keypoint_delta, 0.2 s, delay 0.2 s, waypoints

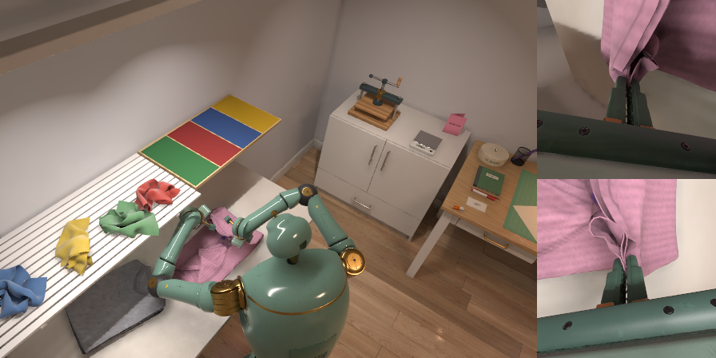R -12 1400 1017, -3 91 41, 44 -35 82, 4. L -180 1401 1138, 24 73 64, -63 62 -47, 4. Base. Camera 2302, 5 70 71, 100 -8 0

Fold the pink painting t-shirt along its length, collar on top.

R500500499502498504499501497 L499500499504498501498503497 B452568500
